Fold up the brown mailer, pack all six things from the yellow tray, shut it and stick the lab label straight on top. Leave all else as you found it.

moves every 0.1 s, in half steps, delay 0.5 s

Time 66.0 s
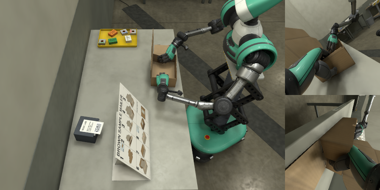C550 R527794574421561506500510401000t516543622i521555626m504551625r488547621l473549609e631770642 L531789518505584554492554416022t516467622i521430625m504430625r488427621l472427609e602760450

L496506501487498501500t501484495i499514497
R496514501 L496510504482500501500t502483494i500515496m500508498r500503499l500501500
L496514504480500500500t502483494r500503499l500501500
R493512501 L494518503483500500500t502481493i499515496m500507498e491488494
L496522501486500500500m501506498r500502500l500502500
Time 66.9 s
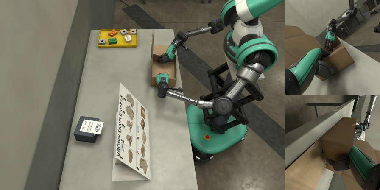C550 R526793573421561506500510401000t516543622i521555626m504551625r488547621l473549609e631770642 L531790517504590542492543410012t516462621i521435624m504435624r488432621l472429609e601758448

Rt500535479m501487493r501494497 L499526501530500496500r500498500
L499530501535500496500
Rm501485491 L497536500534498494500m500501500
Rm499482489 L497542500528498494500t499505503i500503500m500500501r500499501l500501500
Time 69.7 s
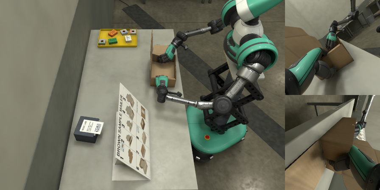C550 R526793574421561507500511401000t516542622i521555626m504551626r488547622l473549609e630770641 L529793517503587550492550414010t516463622i522436623m504440623r488439621l473424608e601760451

Lt501485494i499507498m500502499r500502500l500501500
L500526503503498494500t500501500i500499500m500500501r500499500l500499500
Rm501487492r501495497 L500526503507500496500t500502500m500499500
Rm502488493 L501528501510500496500t500501500l500499500e504506504
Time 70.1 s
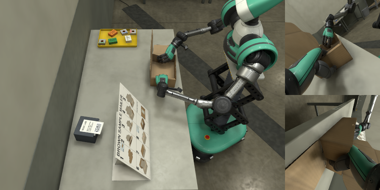C550 R526793574421561506500510401000t516542622i521555626m506551626r487547621l473549609e630770641 L529794517501593537492537407006t517460620i522439623m504439623r488438621l472427609e600758449

Rm501486491 L500528500510500496500t500493500i499501501m500500501l500501500
L500526497508498494500t502476492i499510498m501504500r500502500
Rm502489494 L500528497508498494500t504465482i499518494m501508497r500504499l501503500
R497514500 L500530497517500494500t504465481
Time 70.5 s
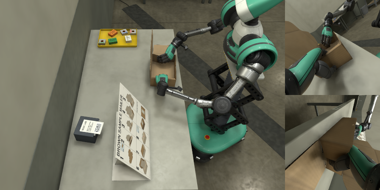C550 R526794574421561506500510401000t516542622i521555626m504551625r488547622l473549609e630770641 L529794517502593537492537407009t516462621i522438623m504438623r488438621l472426609e600758449

L499532496527500493500r500504499
Rm503491495 L500536494538500493500
L500538492541500493500
L500540492542500491500
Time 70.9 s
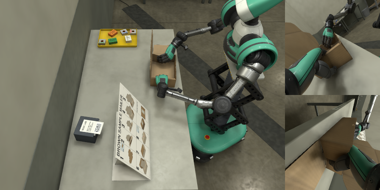C550 R526794574421561506500510401000t516542622i521555626m502551625r488548621l473549609e630770641 L529794517502592540492540409009t516463622i521438623m504439624r488438621l472424609e600758449

Rt506536478i498476488m503487493r500495497 L500540492530500493500
L499540493514500494500
L500540494499500496500
L500540494491500494500
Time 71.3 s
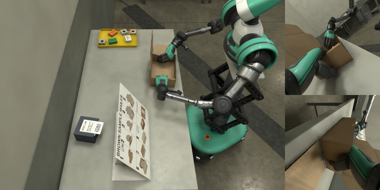C550 R526793574421561507499510401000t515543622i521555626m502551626r488548622l473549609e629770641 L529794518502587550492550414013t516466622i522437622m504440623r488439621l472424609e601760451

L501538496497500494500t502481493i499508498m500502499r500502500l500502500
R497514500500498500500 L501532496t500503500i500497500m500498501r500498501l500499500
L501526496518500493500t500505501i500495501m500497501r500497501l500498500
L500516494525500494500t500505501i501497501m500497501r500497500l500498500
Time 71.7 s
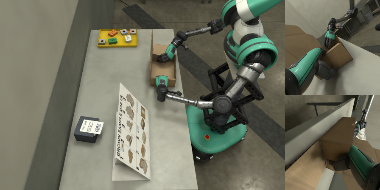C550 R526793574421561507499511401000t516543622i521555626m505551626r487548621l473549609e629770641 L529794518502589546492546411011t516465621i522437622m504441623r488439621l473423609e601759450

R497514500 L499506493525500494500t500504500i500499500m500496500r500497500l500499500
L499498490523498494500t500503500i500499500m500496500r500497500l500499500
L497494489516498496500t500509501i500494501m500491501r500490500l500497501
L496494490511498497500t500511502i499491502m500492501
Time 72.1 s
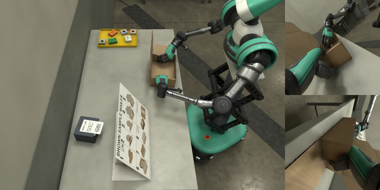C550 R526793574421561506500510401000t517543622i521555626m505551626r487548621l473549609e630770641 L529795517502591542492542409013t516465621i522434623m505440623r488438621l472421608e601759450

Lt499508502i499490502m500494501r500492500l501500501
Li499492501m500497501r500498500l501502501
Li499496501l501503501
Lt499506501i500497500m500494501r500496500l500499501
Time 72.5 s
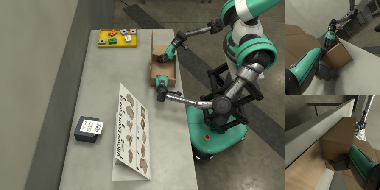C550 R526793574421561506500510401000t517543622i521555626m505551626r487548621l473549609e630770641 L530794518504586552493552415026t516472622i522429623m504434624r488432621l472417608e602761451

L496498499499500499500t499513501i500493500m500489500r500490500l500495500
L494494503493500499500t499521500i500488500m500485500r500486500l501492498
L496494504486498500500t500528498i500486500m500483500r500484500l501491497
Rt502528485i498481491m500490494r501497499 L497496506483498500500t500533496i500488500m500483500r500485500l500486493
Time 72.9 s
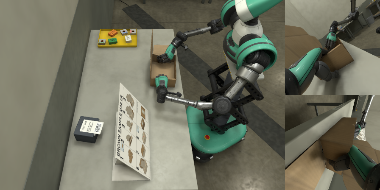C550 R526793574421561506500510401000t517543622i521555626m505551626r487548621l473549609e630770641 L529793517504584553493554416041t515479624i521418626m504428625r488426621l473415609e602761451

Rt500510496i499493497m500496498r500499500 L499498510479500502500t501533492i500492499m500483500r500486500l499489495e490482487
R499512501t499500500i498500500m500501500r500501500l500501500 L499502513473500502500t501526492i500494499
Rt498500499i497502500m500502500r500502500l500502500 L499504513469500503500t501516493i500496499r500493500
Rt499499500i499502500m500502500r500502500l500503500 L499502516467500502500t500496502
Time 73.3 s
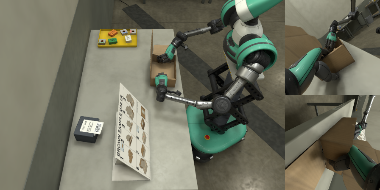C550 R526793573421561506500510401000t517543622i521555626m505551626r487548621l473549609e630770641 L529791518504587549493549413070t515493625i521405626m504411626r488410622l473406607e601759451

Rt500498500i499502500m500502500r500503500l500503500 L501506516467500502500t499488506
Rt499495500i499505499m500507500r500508500l499507500 L503508517469500503500t499487506
Rt499486501i499510499m500513500r500513500l499517500 L501512516472500503500
R501502501t498479501i500513500m500516500r500516500l500518500 L500512517475500503500
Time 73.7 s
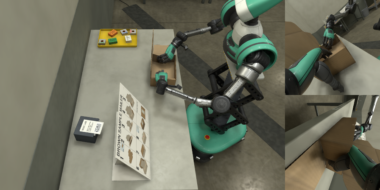C550 R526794573421561506500510401000t517540623i522557626m505553626r487549621l473550609e630770641 L529791519503594533492533406096t516526617i521395624m504394626r487396622l472396602e598756449

R507474501t498473500i500515500m500517500r500517501l501521500 L500516514479500502500
R518438504t499472498i500515500m499516500r500518501l501515500 L500518511484500501500
R535410524499500501500t500489500i500510500r500513500l501510500 L501520507
R548406551494500497500t500503501i500503500m500504500l500505500e531454556 L503520503
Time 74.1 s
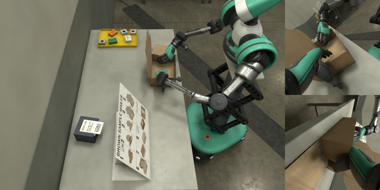C550 R526794574422562506500510401019t516530624i521565625m505563626r487560621l472563609e630770641 L529793522501600509492509401096t515513623i521394624m504394626r487393622l472395602e594753450

R544418583479500482500t500504501i500505500m500506500r500508500l500508500e543436571 L504520501
R530428606462500468500t500495501i500510500m500510500r500512500l500507499e546434565
R516438620450502456500t500487500i500515500m500515500r500515500l500512496e538452544
R509448622443502452500t500485499i500513500m500516499r500516500l500509496 L501518501496500499500
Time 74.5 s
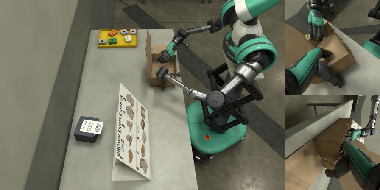C550 R529783575421561506500510401062t515504623i521581625m504581626r487579622l473581610e630767645 L529795524500600500492500400096t515513623i521394624m504394625r487393622l472395602e592752453

R502470609439500451500t500490499 Lt500498501
R495498591438500449500i500505500l499507497 Lm500500501
R483534568440500449500
R476560547443502452500l499506497
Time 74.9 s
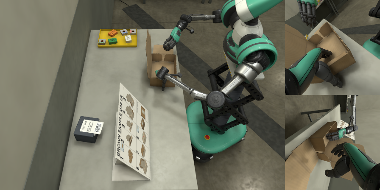C550 R537769593434574491500488401075t515502625i521592626m504592626r487593622l473590609e639755657 L529796524500600502492502400096t515513623i521394624m504394625r487393622l472395602e592752453

R472574526450502459500 Lm499500501
R476572510462500468500
R483548503480500480500
hold
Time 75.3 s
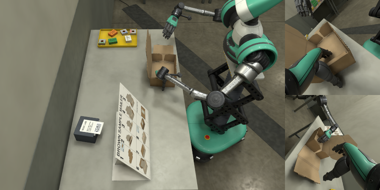C550 R538767610460582458490450414096t515492624i521602625m504602625r487603622l472599605e637757655 L529796524500600501492501400096t515512623i521394624m504393625r487393622l472395602e592752453

hold
R499500501500500500500
hold
R497502500
